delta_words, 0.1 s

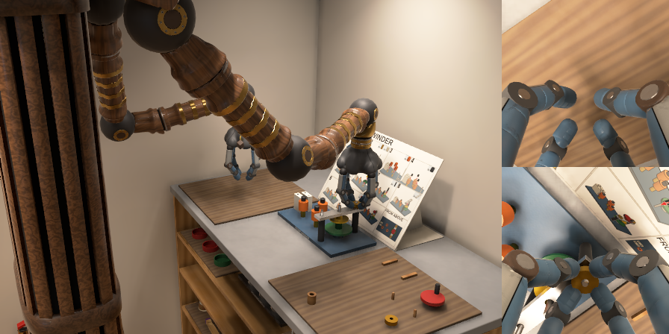R 316 710 1526, -1 100 0, 46 0 -89, 23, tips 0 -22 178, 22 -3 177, 1 21 177, -21 1 177. L -31 719 1786, 0 100 0, -75 0 -66, 33, tips 0 26 178, 27 0 179, 0 -26 178, -27 0 179. Base. Camera 826, 0 36 93, 100 1 0

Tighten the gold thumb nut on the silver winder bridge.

R right 0 cw 11 close 15t500513493i483506491m494483491r516494491 L right 0t500500500i500500501m500500500r501500500 B500500500
